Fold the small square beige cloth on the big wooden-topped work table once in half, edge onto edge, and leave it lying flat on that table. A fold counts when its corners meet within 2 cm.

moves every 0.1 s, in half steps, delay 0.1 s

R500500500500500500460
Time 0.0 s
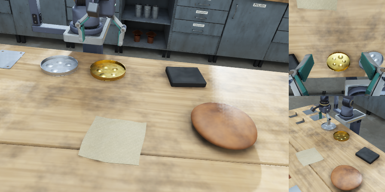C536 R477573409500600500400500501096e456484472

R511500492500502500460
R528502478500502500460
R551508461500504500500
R570514448500506500500
R581524437500508500460
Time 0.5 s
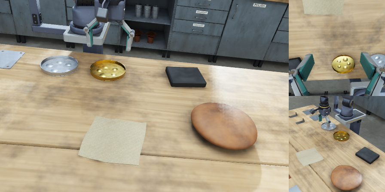C536 R485575402500600500400500504092e459485467

R588534430499508499460
R587542434499508499460
R578548440499508499462
R561544451499508499500
R544534465
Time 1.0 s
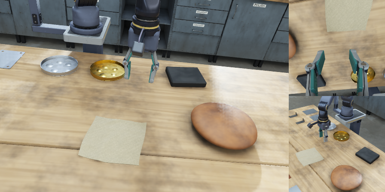C536 R508585385499600501401499511049e473498446

R526520480
R510508493
R501500499499502499500
hold
R499500499
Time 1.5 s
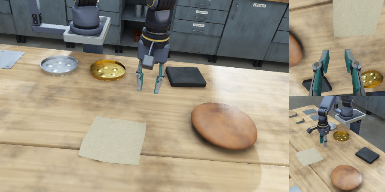C536 R513589382500600500401500513034e477504441

R497508492
R497520480
R496534470
R495546460
R495556455
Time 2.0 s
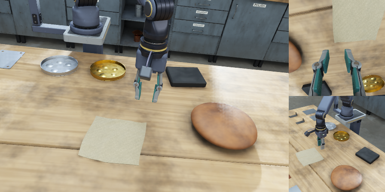C536 R512594377500600501401500513034e478507437

R496562453497500500500
R496568456
R496570462
R497566472
R499556482
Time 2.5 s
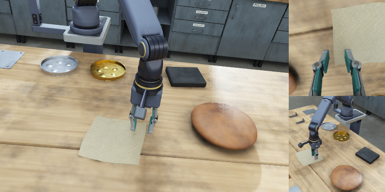C536 R511613365500600500401500513034e480522426

R499544490
R499530496
R499516499
hold
hold
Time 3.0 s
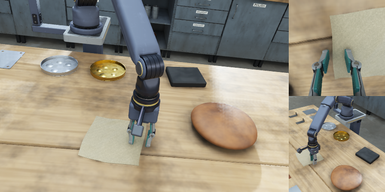C536 R510621363500600499401500513034e481529423

R500506500500500500466
hold
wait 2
R501504501
hold
hold
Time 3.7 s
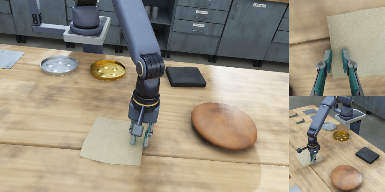C536 R510621363499600499401499514018e482529423

hold
hold
hold
R501506501
hold
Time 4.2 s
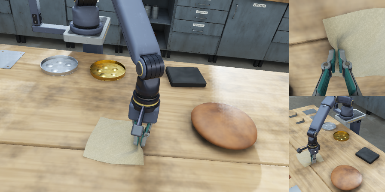C536 R510621363500600499401500513007e481529423

hold
R497494503500500489500
R494482503500500480500
R489468503497500475500
R483460503496500470500
R477460503496500467500
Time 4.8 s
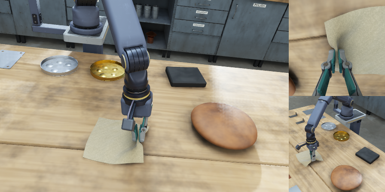C536 R508616363515599498402515513007e475524423

R473466504496500467500
R472472506496500467500
R472474506497500469500
R470478504497498469500
R466484506496498467500
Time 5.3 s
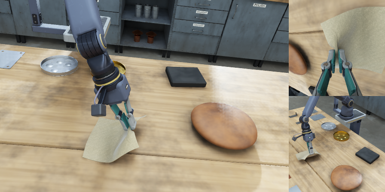C536 R501608364544590494411545512007e453514424

R463490505496500467500
R465496504496500467500
R466504503497500472500
R470508504497500477500
R482506504499500487500
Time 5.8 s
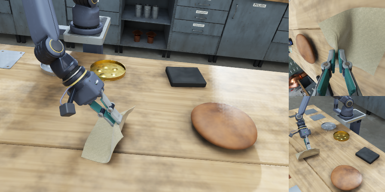C536 R491606365568573491428569510007e429519424

hold
hold
hold
hold
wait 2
R482510501
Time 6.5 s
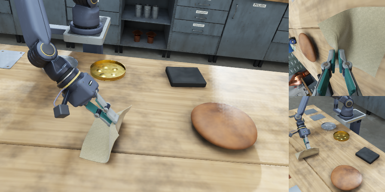C536 R490607366570570491430571510007e425521425

R463520505
R456528507
R460534505
R467536504
R477530503
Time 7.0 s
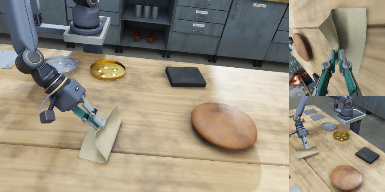C536 R480614367571570491430571510007e419524425

R489518503499498501500
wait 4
R500500500500500500519
hold
hold
hold
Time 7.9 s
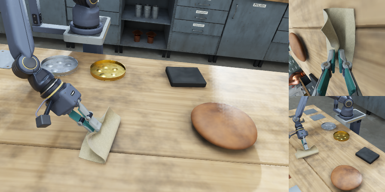C536 R478617367570571491430571509007e417527424

hold
hold
hold
hold
hold
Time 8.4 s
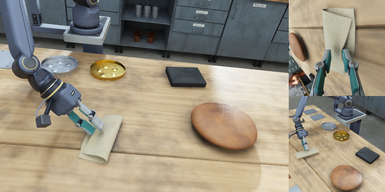C536 R478617367570571491430571509026e417527424

hold
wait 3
R487488501500500500540
R475476503500496503540
R472462503491472514540
R480456500480446525540
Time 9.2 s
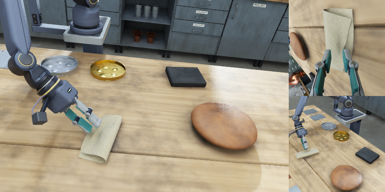C536 R475614368570571492429570508026e417525426

R506462497476434532540
R530476493474428534540
R538494493474426534540
R540508495474426534540
R538518496473428535538
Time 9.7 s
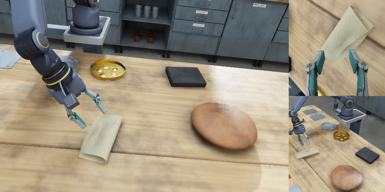C536 R478606367545589510427544448059e432519423

R535524496473428535500
R531530497474428534500
R530540499476430532500
R523550500480448525500
R517556500487470515500
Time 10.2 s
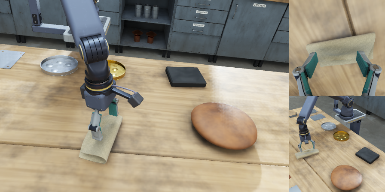C536 R487614366507600505473507404086e452521420

R508548500494486506500
R503532500499496501500
R500516500
hold
hold
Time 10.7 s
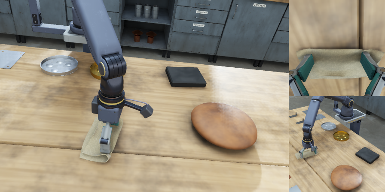C536 R490624366500600500487500401096e457525418

hold
R499482501
R496460501
R487440501
R477430503
R467428504
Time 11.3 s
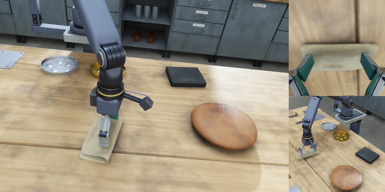C536 R488617366500600500487500401096e456520421

R458432505
R450440507
R450450507
R459464507
R469476503
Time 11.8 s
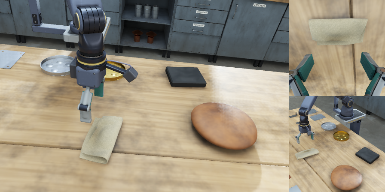C536 R477599368500600499487499401096e448509429

R483488503
hold
R500500500
hold
R501502499501504499460
R507504499501518499460
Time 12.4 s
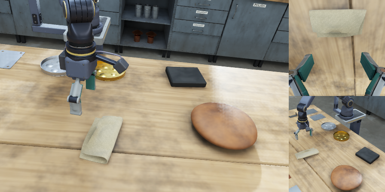C536 R472595368500600500487500401096e445507431

R514508500500534500460
R518514499500552500500
R520518500500564500500
R520522500500568500460
R517524500500568500460
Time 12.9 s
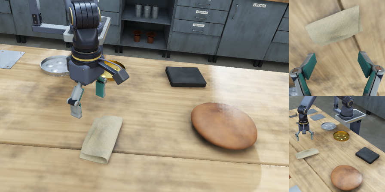C536 R476598368501600500450500413084e450508430

R511526500500568500460
R510528499500570500466
R508530500500570500500
R506530500500570500500
R503528500500570500500e513510493
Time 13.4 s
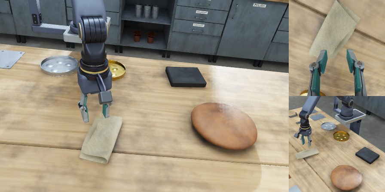C536 R480606368500600500407500463038e457510428

R503530500500566500500e513512493
R501538501500554500500
R503542500500540500500
R500538500500522500500
R500530500
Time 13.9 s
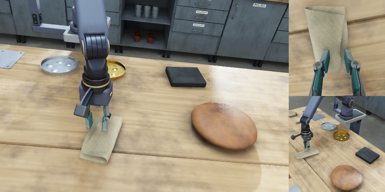C536 R480616368500600500402500517032e462514425

R500518500
hold
hold
hold
R500500500500500500468
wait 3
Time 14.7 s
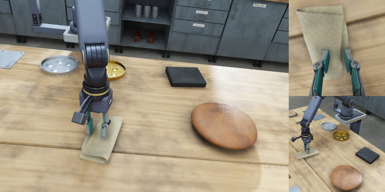C536 R480620368500600500402500520032e462517424

hold
hold
hold
hold
hold
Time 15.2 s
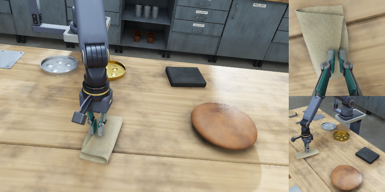C536 R480620368500600500402500520004e462517424

hold
hold
hold
hold
hold
R500492500497500489500
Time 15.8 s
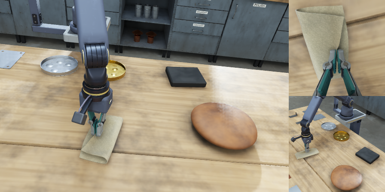C536 R480620368500600500402500520002e462517424

R500482500494498477500
R496480499496496470500
R496484499496494467500
R494484497494492466500
R493484496493492465500
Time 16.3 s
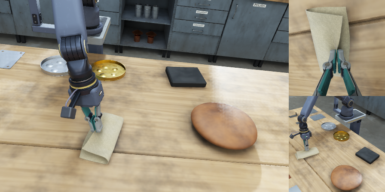C536 R479615368527596496405527515002e446513425

R492488494495492463500
R487492493496492465500
R484502493497494466500
R484512493497496466500
R486516494496498467500
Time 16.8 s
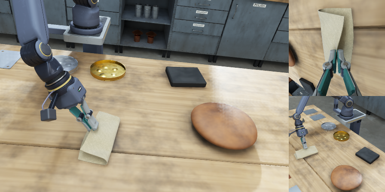C536 R476614366554584495417555508002e428519425

R489516500497498475500
R494510500497500486500
R499504499
R500502500500500500500
hold
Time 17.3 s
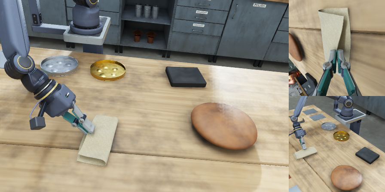C536 R474617366567574494426567506002e416529424

R500500500
hold
R503490500
R511476497
R523464494
R531458492
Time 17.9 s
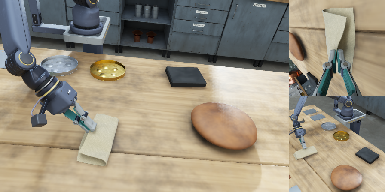C536 R476614365567574494426567506002e417527425

R540462489
R547470485
R547480485
R541490487
R527498490500500500500
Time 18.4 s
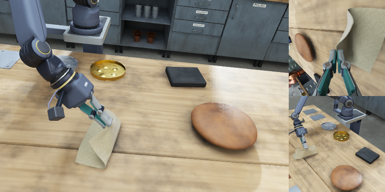C536 R488605362567574494426567507002e425523423

R511500494
hold
hold
hold
hold
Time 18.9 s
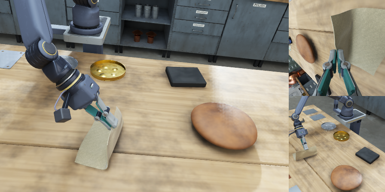C536 R490605361566574494426567507002e427523422

hold
hold
hold
hold
hold
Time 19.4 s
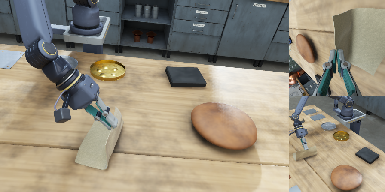C536 R490605361566574494426567507002e427523422

hold
R486504500
R472510500500500497500
R463514500500502494500
R462516498499504496500
R462522501500504497500
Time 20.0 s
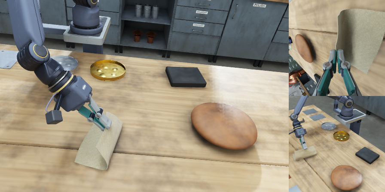C536 R485607361568573494427568507002e423525423

R462524501500506497500
R463526503500506497500
R467528504500504497500
R475528503
R482526501
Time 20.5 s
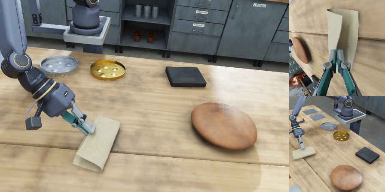C536 R475614361570571490430570510002e416529424

R490516501
hold
hold
hold
hold
R500500500499500499524
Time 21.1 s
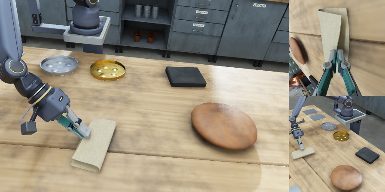C536 R472617362570571490430570510002e414532424

hold
hold
hold
hold
hold
